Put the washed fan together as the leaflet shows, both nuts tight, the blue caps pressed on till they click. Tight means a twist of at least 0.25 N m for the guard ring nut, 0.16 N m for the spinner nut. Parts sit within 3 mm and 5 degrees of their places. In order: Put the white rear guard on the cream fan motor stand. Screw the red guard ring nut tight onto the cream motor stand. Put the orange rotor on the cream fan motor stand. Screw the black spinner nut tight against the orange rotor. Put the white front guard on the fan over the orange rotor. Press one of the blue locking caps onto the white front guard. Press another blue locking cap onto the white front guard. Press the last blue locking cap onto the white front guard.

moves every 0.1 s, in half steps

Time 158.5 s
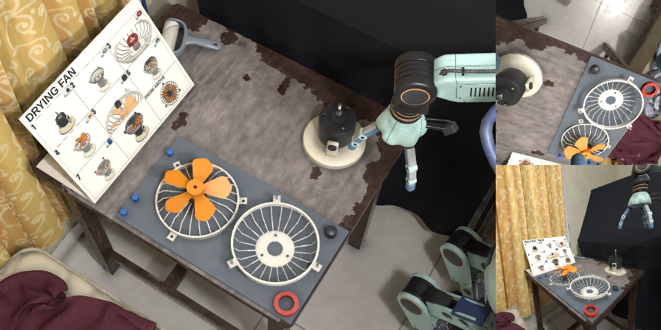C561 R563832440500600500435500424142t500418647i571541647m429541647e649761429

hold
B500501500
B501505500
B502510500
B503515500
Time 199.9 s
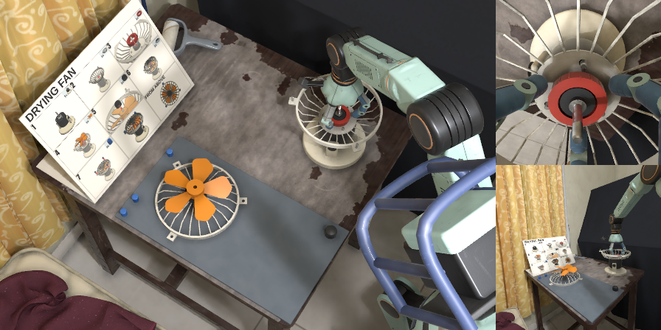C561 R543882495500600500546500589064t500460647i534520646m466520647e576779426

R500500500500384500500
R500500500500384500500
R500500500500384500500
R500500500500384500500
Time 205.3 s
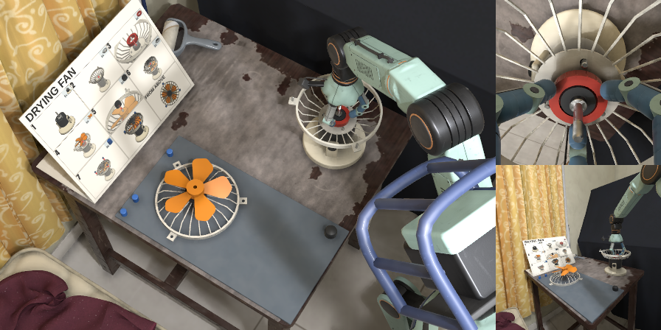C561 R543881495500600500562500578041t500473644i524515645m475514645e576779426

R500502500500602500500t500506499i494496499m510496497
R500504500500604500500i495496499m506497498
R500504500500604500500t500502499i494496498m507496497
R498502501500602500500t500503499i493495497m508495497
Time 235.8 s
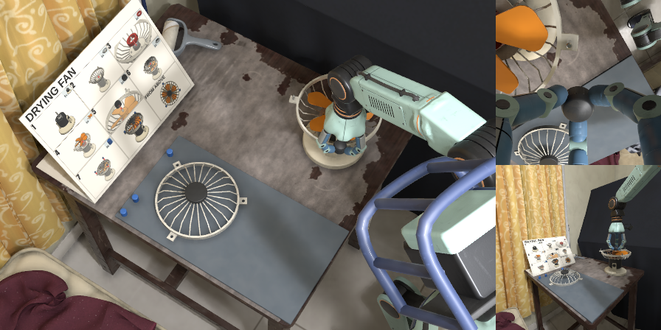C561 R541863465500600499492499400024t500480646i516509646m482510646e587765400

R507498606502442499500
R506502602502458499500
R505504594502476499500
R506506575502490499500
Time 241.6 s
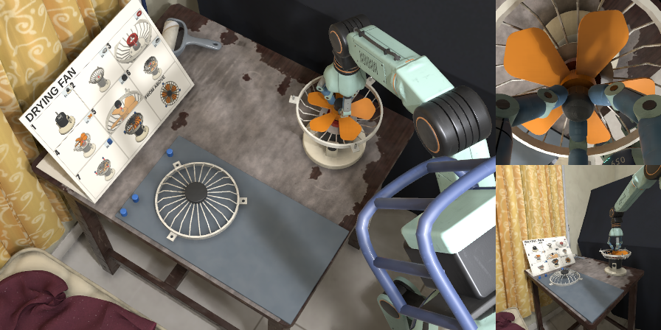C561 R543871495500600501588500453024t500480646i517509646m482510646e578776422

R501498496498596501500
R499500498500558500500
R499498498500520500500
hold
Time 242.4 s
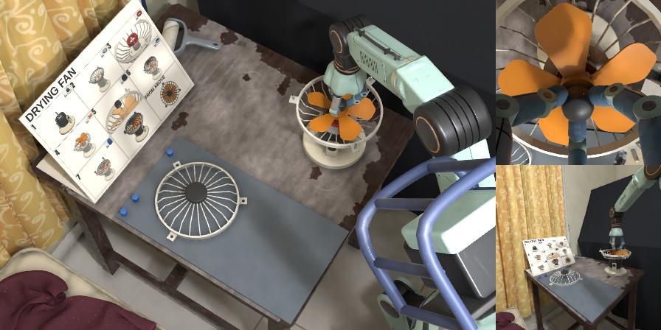C561 R544871495500600500558500418024t500480646i516510646m481510646e578776422

hold
R499500498t500508497i491495496m509495496
R499498496498498499500t500501499i498499499m502499499
R499498496498496499500t500498500i501501500m499501500
R499500498500488500500t500497500i503502500m497502500
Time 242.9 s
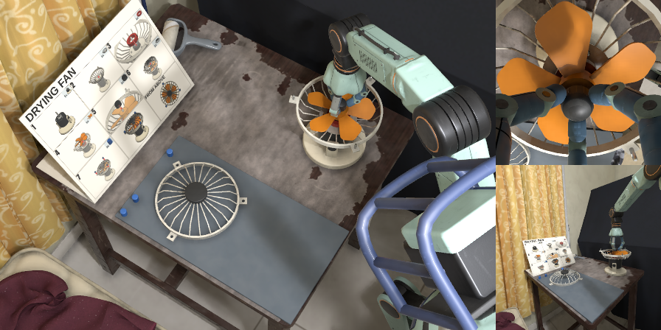C561 R544871495501600499559499419027t500478646i517510647m480510646e578776422

R498500499500448500500t500496500i503503500m496503500
R498502499500406500500m497502500
R498502501500388500500m499501500
R500502500498386501500
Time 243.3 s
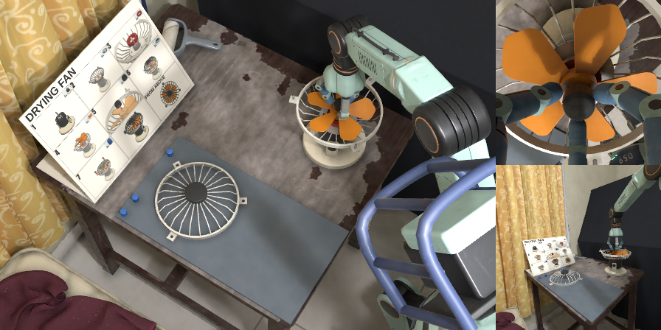C561 R543872495501600500594499466034t500475646i520513647m477512646e578776422

R500502500498384501500t500499500i502501500
R501500502501384502500
R500500500501386502500i502500500m500501500
R500500500500384500500
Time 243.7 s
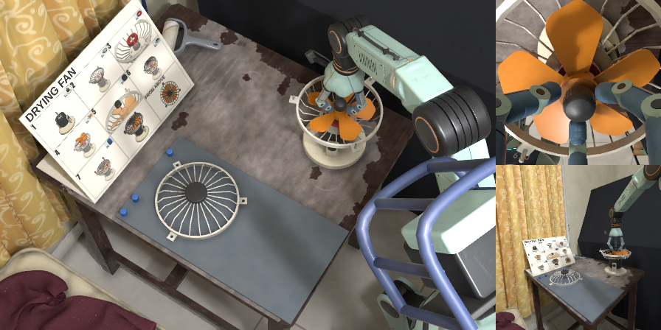C561 R543872495500600500586500551036t500474646i522513647m477512646e578776422

R500500500500384500500i501500500m499501501
R500500500498384501500t500499500
R500500500498386501500
R501500502500384500500
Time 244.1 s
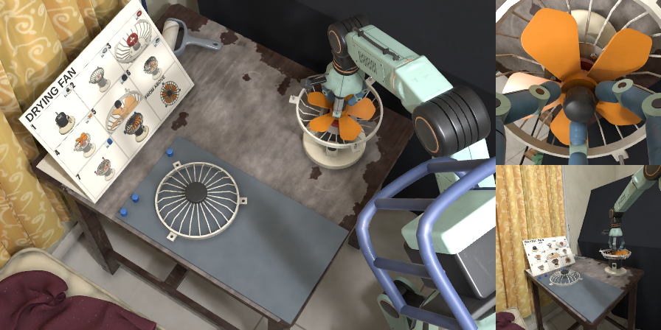C561 R543872495500600499514501599038t500473646i523513647m476514647e578776423

R500500500500384500500
R499500498500386500500
R500500500500384500500
R500500500498384501500
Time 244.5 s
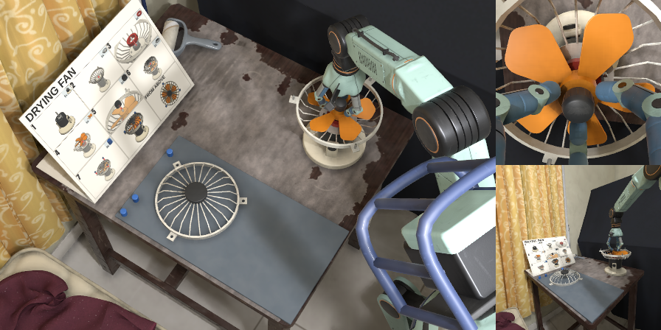C561 R543872495500600500432500573038t500473646i523513647m476514647e578776422

R500500500498386501500
R500500500500384500500
R500500500500384500500
R500500500500386500500
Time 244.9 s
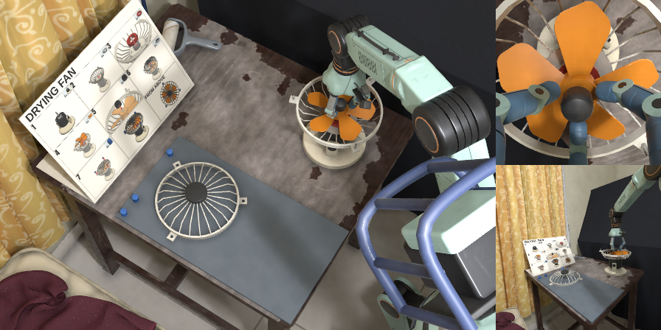C561 R543872495500600499400500495038t500473646i523513647m476514647e578776423

R500500500501384502500
R500500500500384500500
R500500500500384500500
R500500500500382500500
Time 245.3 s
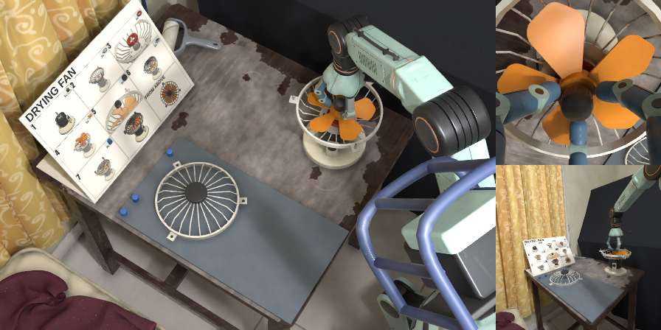C561 R543872495500600500441500419038t500473646i523513647m476514647e578776422

R500500500500384500500
R500500500500390500500
R500500500500420500500
R500500500500454500500
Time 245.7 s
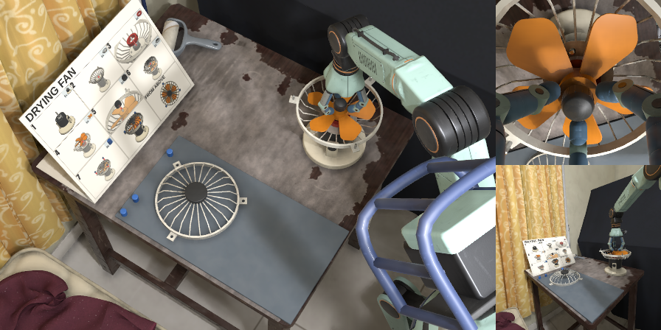C561 R543872495500600500515500401038t500473646i523513647m476514647e578776422

R498500501500476500500
R498500501500488500500t500505500i496497500m505497500
hold
R502500499500498500500t500505500i496497500m505497500
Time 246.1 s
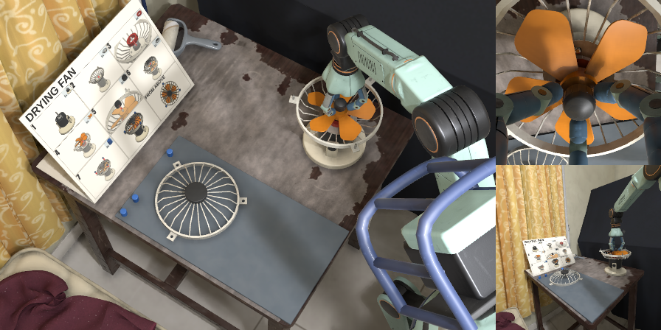C561 R543872495501600500527500404032t500476646i521512647m479512647e577776423

Rt500505500i495498500m505497500
Rt500500501i499500500m505497500
Rt500499500m505497500
Rt500505498i493496497m506496497
Rt500510496i488493494m511494494
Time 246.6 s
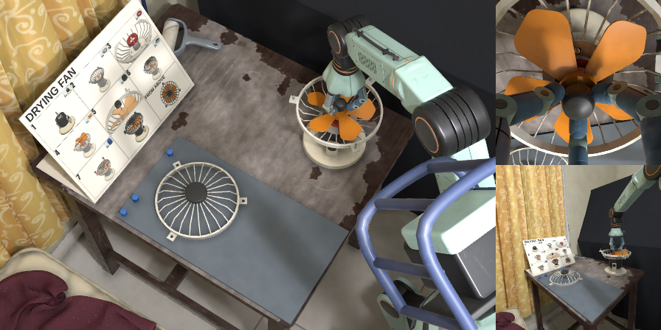C561 R543872495501600500527500404027t500477647i519511647m483509648e578776422

R500502500m510495494
Rt500510496i488492494m512494494
hold
hold
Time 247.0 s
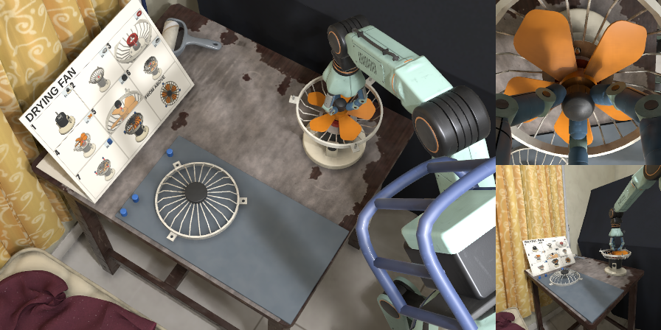C561 R543872495501600500527500404025t500479647i518510646m484509647e578776422

R500500500500524500500
R500500500500566500500
R500500500500594500500
R500500500500602500500t500511496i487493494m511492494
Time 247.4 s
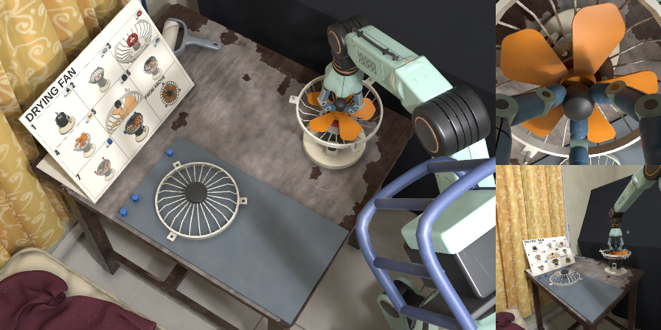C561 R543872495500600500475500403024t500479647i518509646m484510647e578776422

R500500500500604500500t500512495i485493493m513491493
R502500499500604500500t500513494i484492492m514490491
R501500498500604500500t500514494i483491492m515490491
R499500498500604500500i484491492
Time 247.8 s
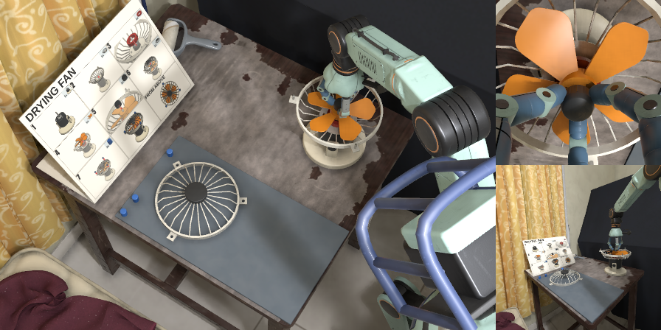C561 R543872495500600500414500450024t500479646i517509646m484509647e578776422

R499498498500604500500
R499498498498604501500
R499500498498604501500
R499500498500604500500
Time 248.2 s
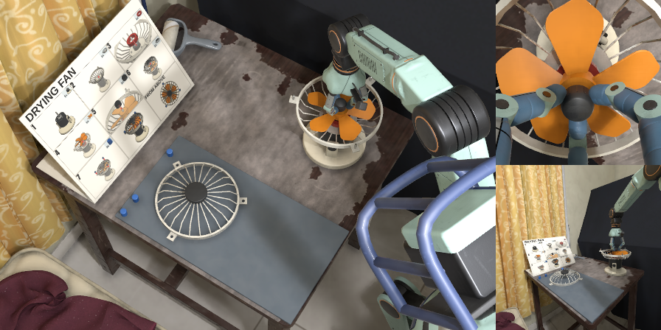C561 R543872495500600500403500526024t500479646i517510646m483509647e578776423

R499498498500604500500
R499498498500604500500
R499500498500604500500
R498498499500604500500
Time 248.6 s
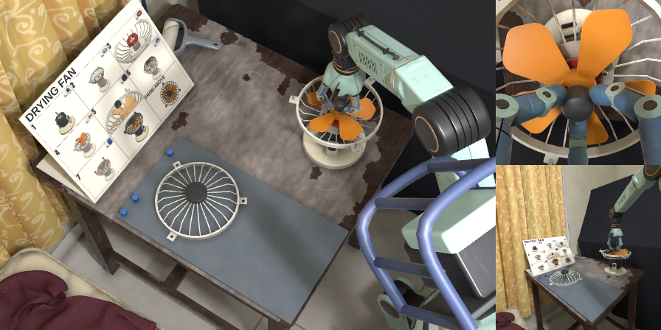C561 R543872495500600500451500587024t500479646i517510646m483509647e578776423

R498498499500602500500
R498498499500604500500
R498498501500604500500
R498498501500604500500
